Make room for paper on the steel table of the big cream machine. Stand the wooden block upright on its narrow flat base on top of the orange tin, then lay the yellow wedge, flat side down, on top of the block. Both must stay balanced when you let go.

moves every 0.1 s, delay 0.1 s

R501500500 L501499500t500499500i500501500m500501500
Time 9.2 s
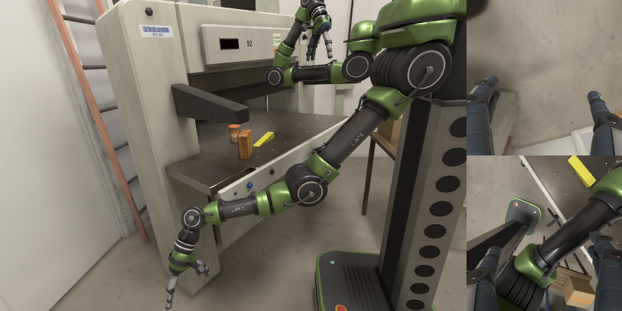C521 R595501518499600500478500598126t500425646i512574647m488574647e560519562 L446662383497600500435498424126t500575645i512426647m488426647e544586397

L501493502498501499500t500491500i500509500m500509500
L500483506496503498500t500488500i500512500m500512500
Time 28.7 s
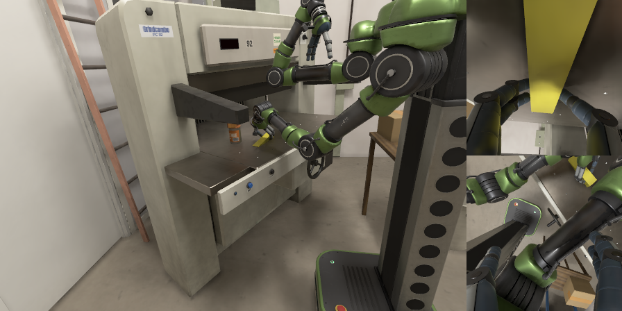C521 R595501519499600500478500598126t500425646i512574647m488574647e559519562 L539598565537581546422500563038t500528646i512474647m488473647e572580457

L487451501500494500500t500477491i500517494m500518494
L482444502500492500500t500480493m500518495
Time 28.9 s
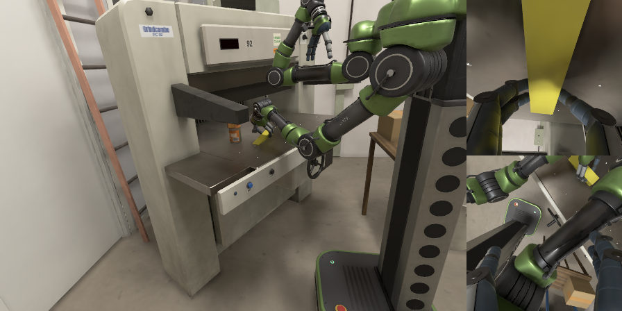C521 R595501519499600500478500598126t500425646i512574647m488574647e559519562 L538592566536581547421500561034t500525645i512474647m488474647e571577459

L478438504500490500500t500481494i500516495m500517495
L475436504500488500500t500482494i500515495
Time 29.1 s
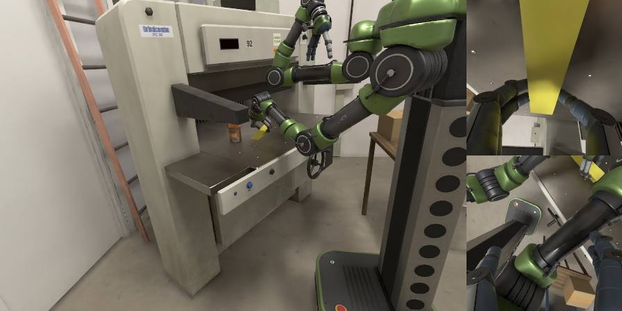C521 R595501519499600500478500598126t500425646i512574647m488574647e559519562 L535583567534581548418500557034t500525645i512474647m488474647e568573461

L473435504500487500500t500480493i500517495m500519495
L472435505500487500500t500477492i500519494m500520494
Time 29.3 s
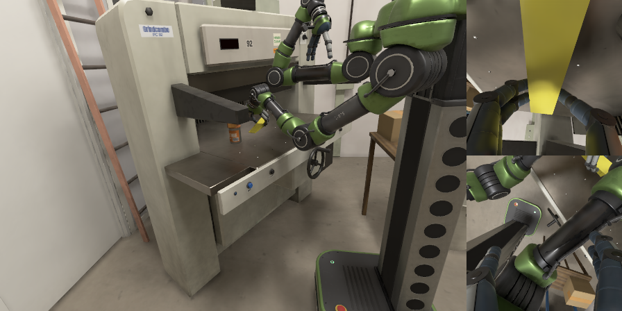C521 R595501519499600500478500598126t500425646i512574647m488574647e559519562 L531573568531581550415500552034t500525645i512474647m488474647e566568465

L470436505500486501500t500475490i500520493m500522492
L469437506500486501500t500476491m500522493
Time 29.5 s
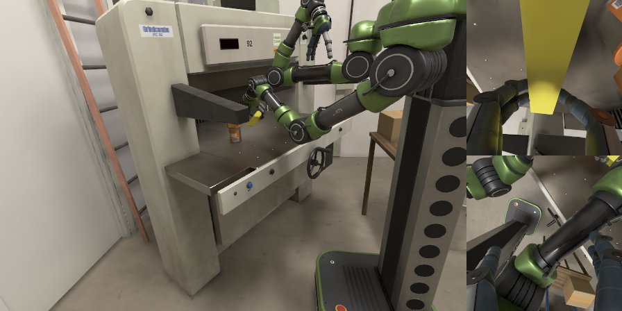C521 R595501519499600500478500598126t500425646i512574647m488574647e559519561 L526564569527581552411500546034t500525645i512474647m488474647e563561468

L465439507500485501500
L461443507500486500500m500521493
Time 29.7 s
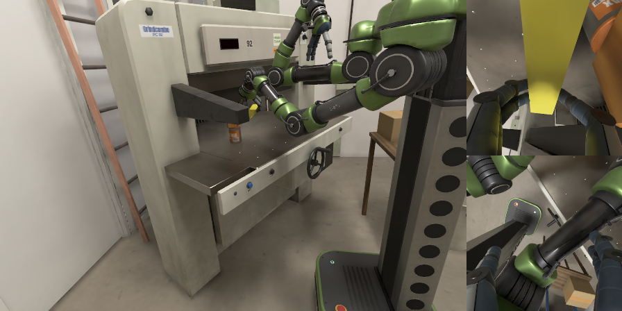C521 R595501519499600500478500598126t500425646i512574647m488574647e559519561 L521554570523581554408500539034t500525645i512474646m488474646e561553471

L455453507500488500500
L451463506500490500500
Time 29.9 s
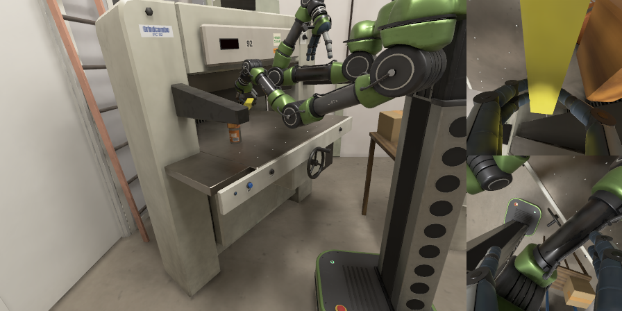C521 R595501519499600500478500598126t500425646i512574647m488574647e559519561 L515545572519581556405500532034t500525645i512474646m488474646e558544473

L451475504500493501500
L457484502
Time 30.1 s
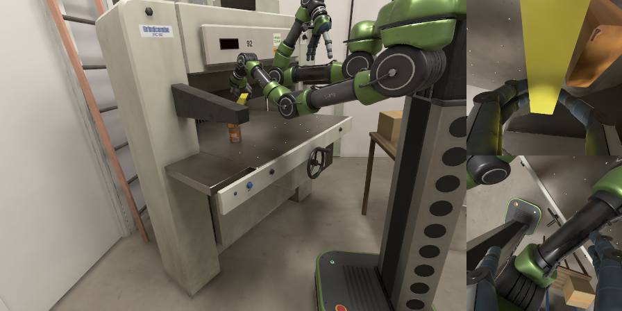C521 R595501519499600500478500598126t500425646i512574647m488574647e559519561 L506540574516581556404501527034t500525645i512474646m488474646e555535474

L466491500
L476495499
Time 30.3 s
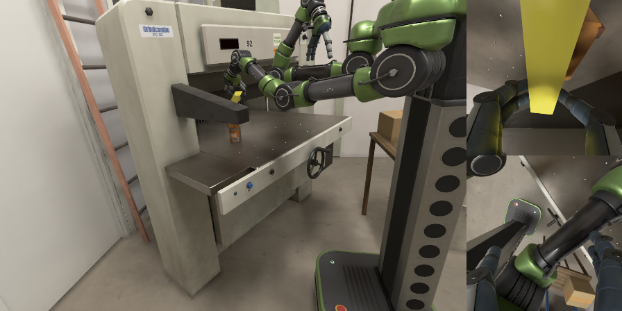C521 R595501519499600500478500598126t500425646i512574647m488574647e559519561 L499538575515581557403500525034t500525645i512474646m488474646e552528474

L487497499
L494498498t500479493i500518495m500519494
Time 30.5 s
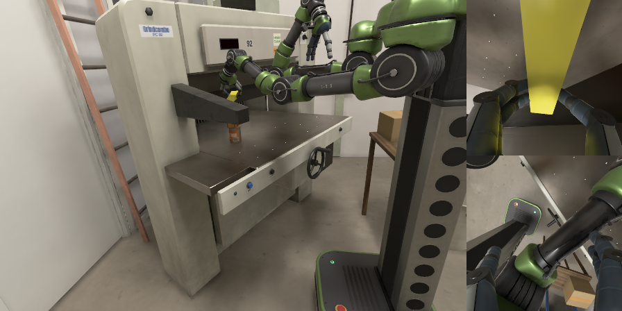C521 R595501519499600500478500598126t500425646i512574647m488574647e559519562 L496537575515581557403500525034t500525645i512474646m488474646e551525474

Lt500484495i500514496m500516495
hold
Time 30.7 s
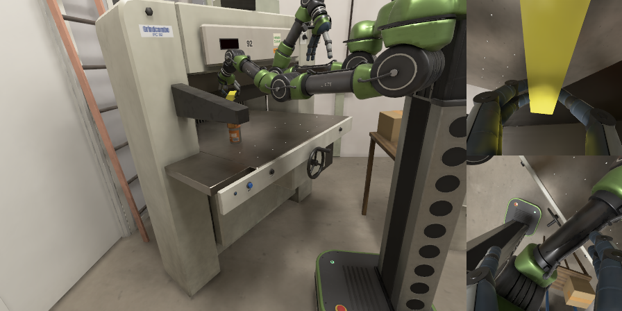C521 R595501519499600500478500598126t500425646i512574647m488574647e559519562 L495537575514581557403500525034t500525645i512474647m488474646e551524473

hold
L501506498498500499500t500483495
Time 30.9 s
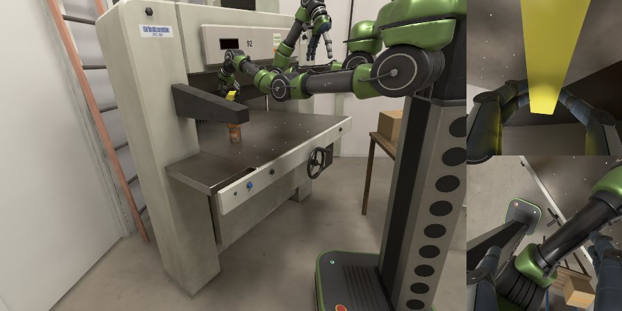C521 R595501519499600500478500598126t500425646i512574647m488574647e559519562 L494537575514581557403500525034t500525645i512474647m488474646e551524473

L501513498496501499500
L501517498496501498500
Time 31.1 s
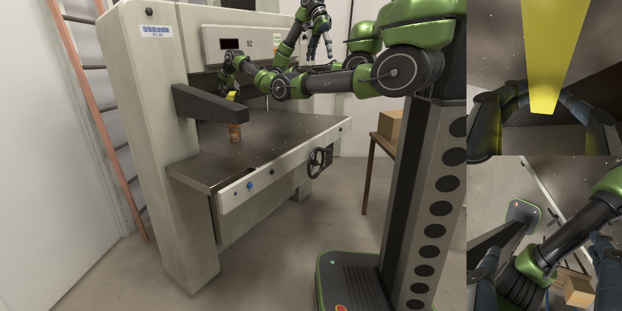C521 R595501519499600500478500598126t500425646i512574647m488574647e559519562 L494539575515582555403501525034t500526645i512474647m488474646e551524473

L501517498496501499500
L501515498
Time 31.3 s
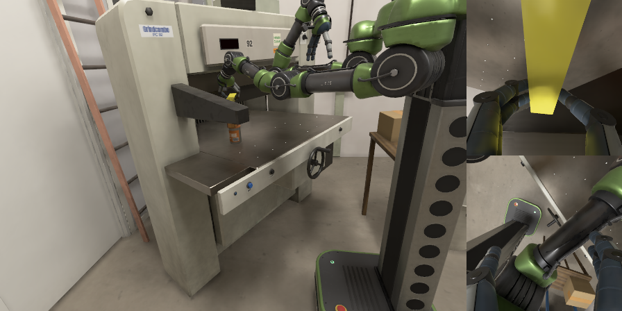C521 R595501519499600500478500598126t500425646i512574647m488574647e559519562 L494542575516583554403502525034t500526645i512474647m488474646e551523474

L501511497
hold
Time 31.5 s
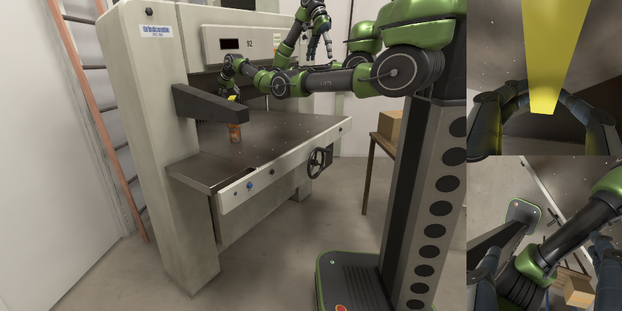C521 R595501519499600500478500598126t500425646i512574647m488574647e559519562 L494544575516584552403503525034t500526645i512474647m488474646e551523474

hold
hold
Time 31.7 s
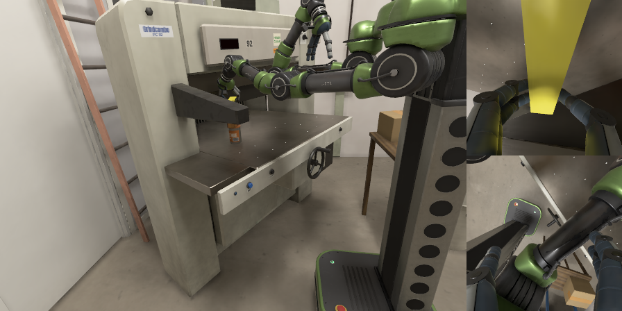C521 R595501519499600500478500598126t500425646i512574647m488574647e559519562 L494545575516584552403502526034t500526645i512474647m488474646e551523474

L501500498
hold
hold
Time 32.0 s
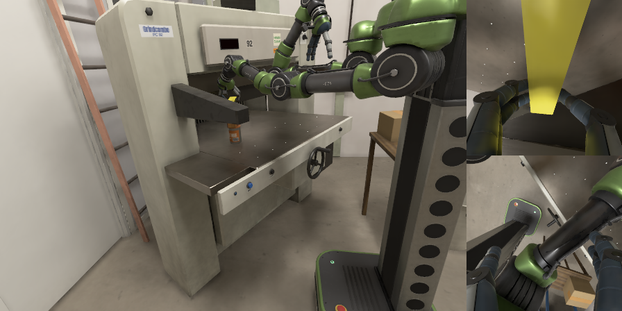C521 R595501519499600500478500598126t500425646i512574647m488574647e559519562 L494545575516584552403502525034t500526645i512474646m488474646e551523474

Lt500487497i500510497m500512497
Lt500496499i500504499m500504499
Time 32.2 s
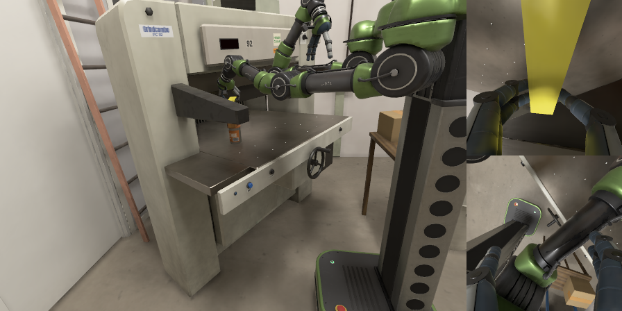C521 R595501519499600500478500598126t500425646i512574647m488574647e559519562 L494545575516584552403503525036t500527645i512474647m488474646e551523474

Lt500501500i500499500m500499500
Lt500502500i500498500m500498500
Lt500503500i500497500m500497500
Lt500504500i500496500m500496500
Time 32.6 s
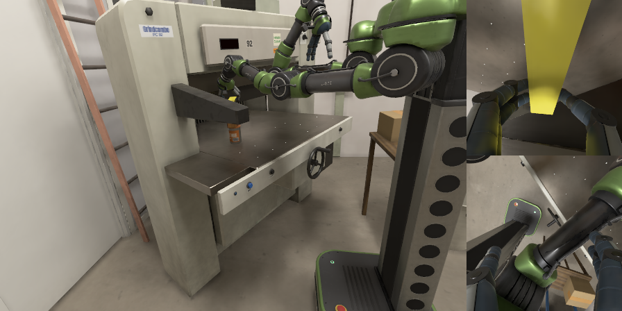C521 R595501519499600500478500598126t500425646i512574647m488574647e559519562 L494545575516584552403503525039t500528645i512472647m488472647e551523474

L502499498t500512500i500488500m500488500
Lt500519500i500481500m500481500
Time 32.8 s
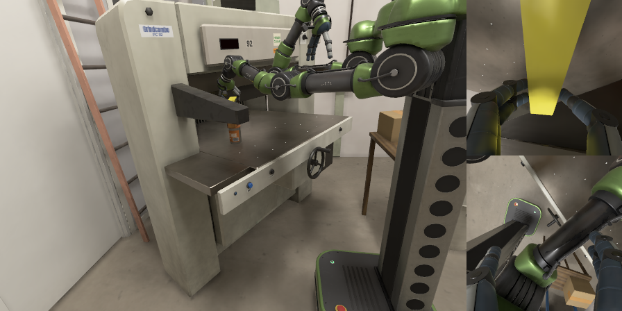C521 R595501519499600500478500598126t500425646i512574647m488574647e559519562 L494545575516584552403503525043t500530645i512470647m488470647e551523474

Lt500519500i500481500m500481500
Lt500513500
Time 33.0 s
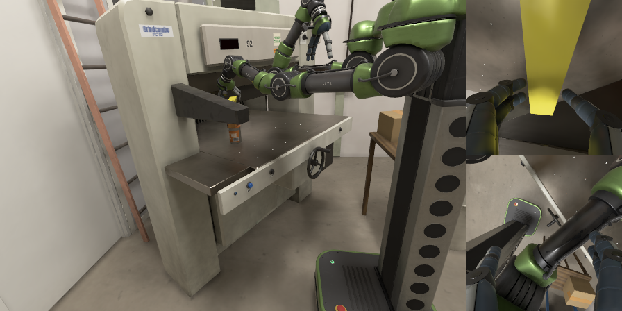C521 R595501519499600500478500598126t500425646i512574647m488574647e559519562 L494545575516584552403502525066t500542646i512459647m488459647e551523474

hold
hold
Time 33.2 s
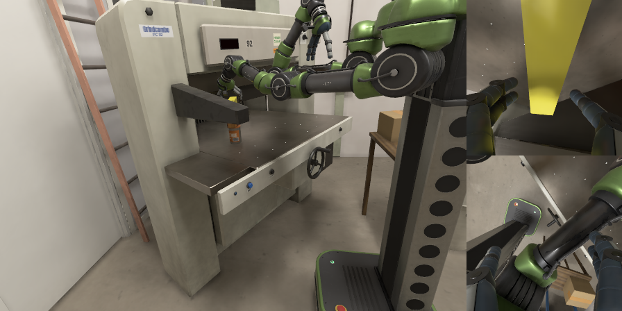C521 R595501519499600500478500598126t500425646i512574647m488574647e559519562 L494545575516584552403502525082t500550646i512451647m488451647e551523474

L501498497
L501492494
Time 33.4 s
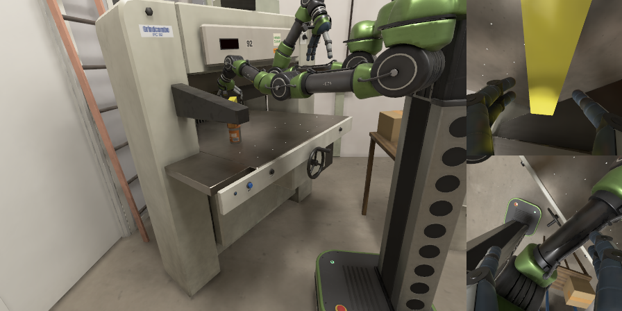C521 R595501519499600500478500598126t500425646i512574647m488574647e559519562 L494545575516584552403502525084t500551646i512450647m488450647e551523474

L500486490501500501500
L499478483501499502500
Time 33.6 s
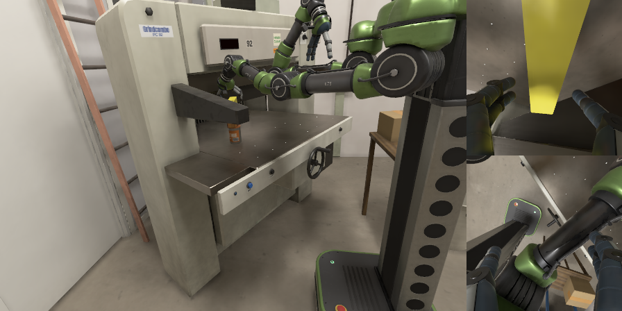C521 R595501519499600500478500598126t500425646i512574647m488574647e559519562 L494543574516584552403502525084t500551646i512450647m488450647e550524473

L498472476501499503500
L500465466501498505500
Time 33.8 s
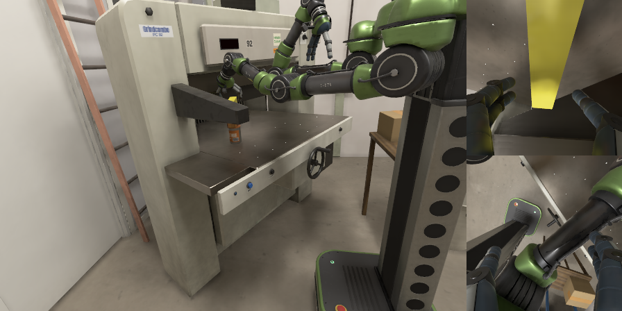C521 R595501519499600500478500598126t500425646i512574647m488574647e559519562 L493540571514583553403501525084t500551646i512450647m488450647e550527473

L503460459501498506500
L509454457501497507500
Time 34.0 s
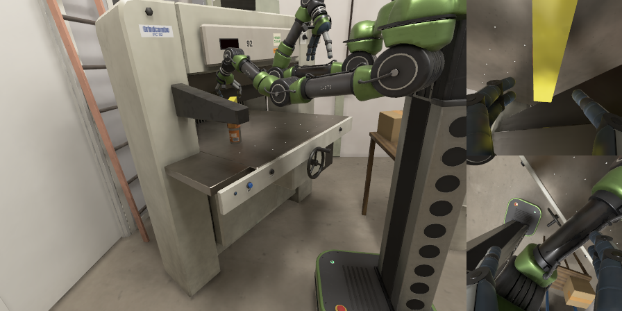C521 R595501519499600500478500598126t500425646i512574647m488574647e559519562 L493534566511583554403497524084t500551646i512450647m488450647e549531471

L514451459501497508500
L517452466501497507500
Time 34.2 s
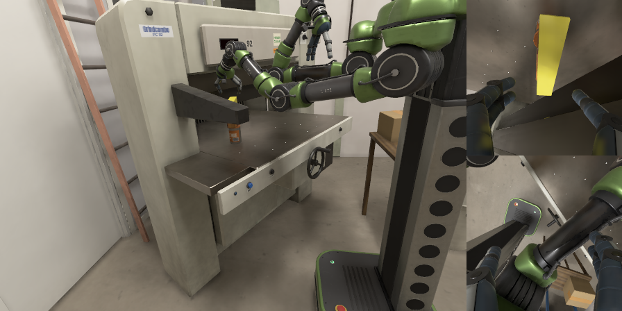C521 R595501519499600500478500598126t500425646i512574647m488574647e559519562 L494526559506583555403493522084t500551646i512450647m488450647e549535470

L519456474501498506500
L517464482501499504500
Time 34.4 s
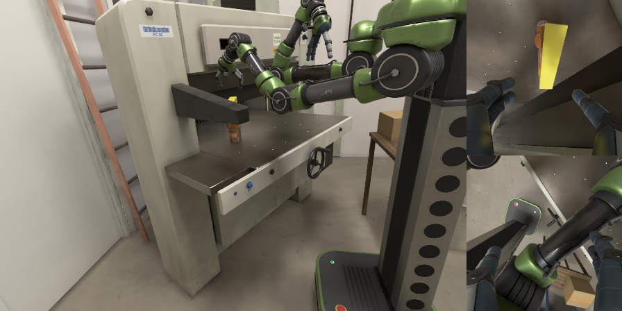C521 R595501519499600500478500598126t500425646i512574647m488574647e559519562 L497519555502583556403489520084t500551646i512450647m488450647e550535471

L514471488501499503500
L509482492
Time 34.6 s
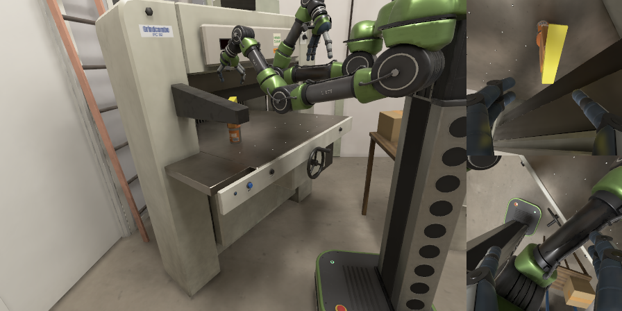C521 R595501519499600500478500598126t500425646i512574647m488574647e559519562 L499514553501583556403487520084t500551646i512450647m488450647e550535471

hold
L503496497
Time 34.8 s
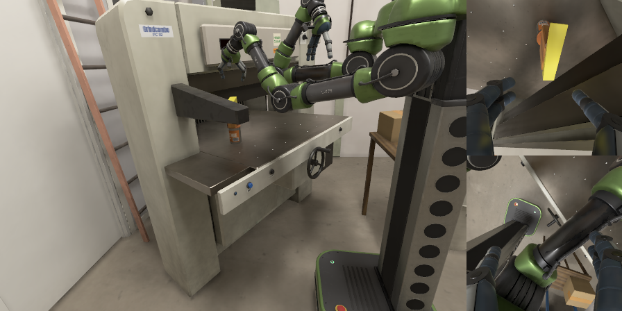C521 R595501519499600500478500598126t500425646i512574647m488574647e559519562 L500512552500582557403486519084t500551646i512450647m488450647e550534471

hold
hold
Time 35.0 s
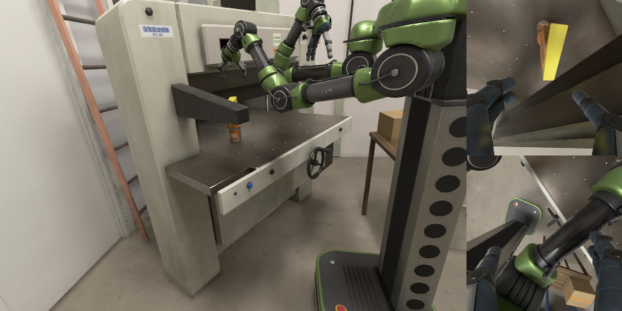C521 R595501519499600500478500598126t500425646i512574647m488574647e559519562 L500512552500582557403487519084t500551646i512450647m488450647e550534471

hold
hold
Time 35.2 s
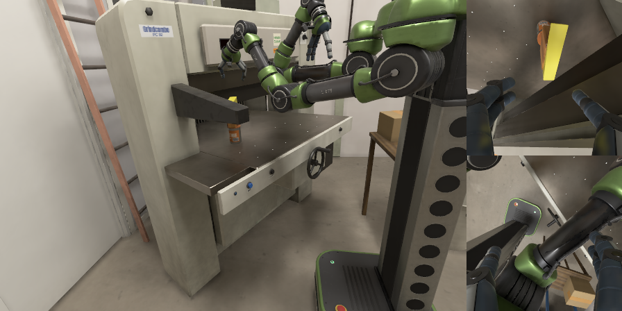C521 R595501519499600500478500598126t500425646i512574647m488574647e559519562 L500512552500582557403487519084t500551646i512450647m488450647e550534471

hold
hold
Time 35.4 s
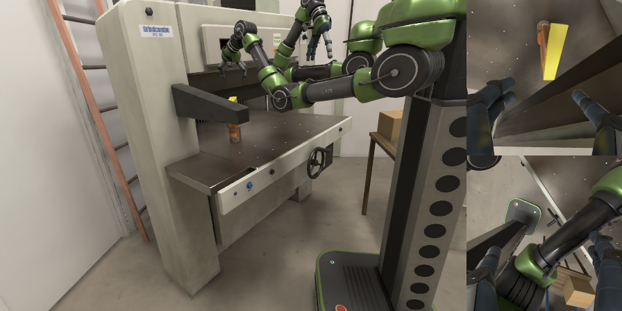C521 R595501519499600500478500598126t500425646i512574647m488574647e559519562 L500512552500582557403487519084t500551646i512450647m488450647e550534471

hold
hold
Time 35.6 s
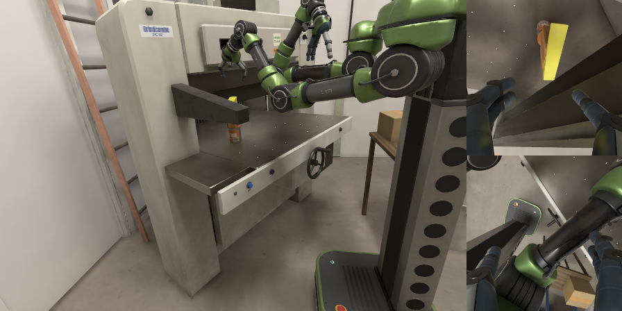C521 R595501519499600500478500598126t500425646i512574647m488574647e559519562 L500512552500582557403487519084t500551646i512450647m488450647e550534471

done
